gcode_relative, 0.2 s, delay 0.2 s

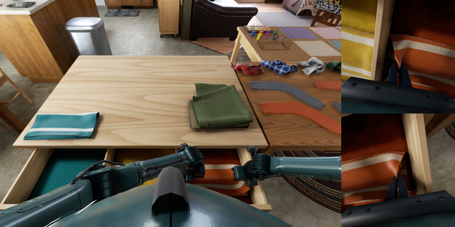R 373 -298 711, 17 0 -98, 0 -100 0, 5. L 375 -74 705, 4 0 -100, 0 -100 0, 7. Base. Head 0 48. Camera 108 0 1422, 67 0 -74, 0 -100 0

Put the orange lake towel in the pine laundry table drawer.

T1 G91 G1 X0.0 Y0.0 Z0.0 A0.0 B0.0 C0.0 S0.0
T2 G91 G1 X0.0 Y0.0 Z0.0 A0.0 B0.0 C0.0 S7.0
